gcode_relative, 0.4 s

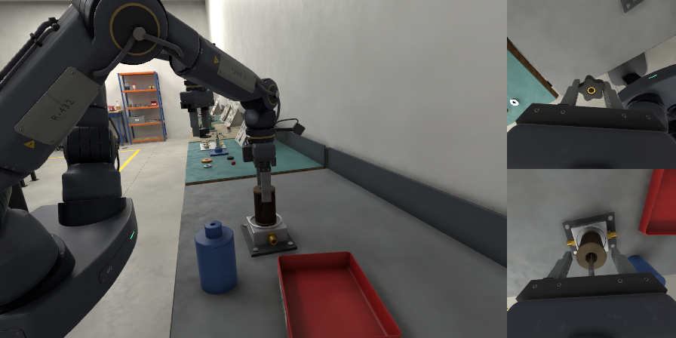R 512 38 969, 0 0 -100, 0 -100 0, 75. L 358 281 1091, 0 0 -100, -50 -87 0, 44. Base. Camera 435 -580 1205, 9 96 -28, 99 -11 -6

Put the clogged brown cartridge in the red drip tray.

T1 G91 G1 X-0.4 Y-0.1 Z-0.2 A0.4 B0.0 C0.0 S68.3
T2 G91 G1 X0.0 Y0.0 Z0.0 A0.0 B0.0 C0.0 S34.2
